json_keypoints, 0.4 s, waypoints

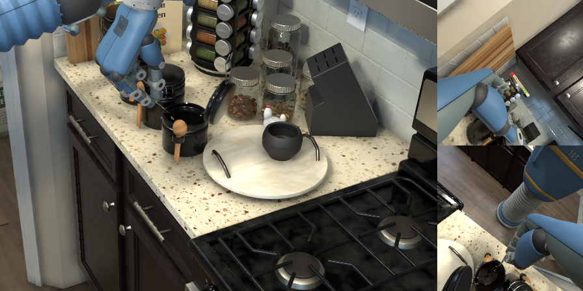R 739 14 1081, 43 9 -90, -89 -7 -44, 0, tips 27 63 198, 30 85 200, 11 72 101, -19 69 90. L 703 307 1174, 74 -68 -2, -67 -73 -9, 154, tips 26 17 196, 37 -167 199, 7 -168 200, -22 -169 194. Camera 128 -1282 1891, 44 71 -55, 87 -50 5
{"right": {"points": [686.7, 3.8, 1188.8, 747.8, 14.9, 1085.6, 729.9, 13.5, 1076.8], "thumb": [26.7, 63.2, 197.7], "index": [30.3, 84.9, 200.4], "middle": [10.9, 72.4, 100.7], "ring": [-19.3, 68.6, 89.9]}, "left": {"points": [614.2, 388.3, 1176.5, 644.0, 243.6, 1166.8, 761.2, 370.8, 1182.1], "thumb": [26.5, 17.3, 196.4], "index": [37.1, -167.0, 198.5], "middle": [7.0, -167.6, 199.6], "ring": [-22.1, -168.7, 193.6]}}

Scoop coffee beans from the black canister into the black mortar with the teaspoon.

{"right": {"points": [716.9, 16.0, 1158.9, 771.6, 25.3, 1052.0, 753.1, 23.7, 1044.3], "thumb": [30.7, 82.1, 191.2], "index": [33.2, 66.4, 192.8], "middle": [11.0, 72.4, 100.6], "ring": [-19.3, 68.6, 89.8]}, "left": {"points": [613.4, 389.2, 1176.6, 643.0, 244.4, 1167.0, 760.3, 371.4, 1182.6]}}
